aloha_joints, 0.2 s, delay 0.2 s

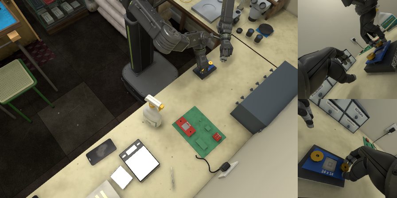R joints 85 11 -124 101 43 -76 128, 479 -26 866, -1 0 -100, 95 -32 0, 19, tips 7 21 104, 19 56 105, 4 51 104, -8 36 47, -18 35 43. L joints 39 52 -82 94 -116 -20 172, 516 114 878, 49 -51 -71, -49 51 -71, 38, tips 13 -14 105, 20 -65 105, 5 -64 105, -8 -34 55, -18 -33 50. Torso joints 790. Base. Camera 783 -713 1903, -32 29 -90, 67 75 0
[0.688, 0.905, -1.424, 1.644, -2.030, -0.355, 2.997, 0.47, 0.013, -0.014, 0.105, 0.020, -0.065, 0.105, 0.005, -0.064, 0.105, -0.008, -0.034, 0.055, -0.018, -0.033, 0.050, 1.490, 0.200, -2.166, 1.762, 0.748, -1.335, 2.227, 0.24, 0.007, 0.021, 0.104, 0.019, 0.056, 0.105, 0.004, 0.051, 0.104, -0.008, 0.036, 0.047, -0.018, 0.035, 0.043, 0.790, 0.000, 0.000, 0.000]

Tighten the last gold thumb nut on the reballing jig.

[0.686, 0.910, -1.416, 1.655, -2.023, -0.347, 2.989, 0.47, 0.014, -0.014, 0.105, 0.019, -0.064, 0.105, 0.005, -0.064, 0.105, -0.008, -0.034, 0.055, -0.018, -0.033, 0.049, 1.551, 0.259, -2.238, 1.837, 0.617, -1.126, 2.055, 0.49, 0.013, 0.014, 0.104, 0.020, 0.063, 0.105, 0.005, 0.067, 0.104, -0.008, 0.035, 0.050, -0.017, 0.033, 0.048, 0.787, 0.000, 0.000, 0.000]
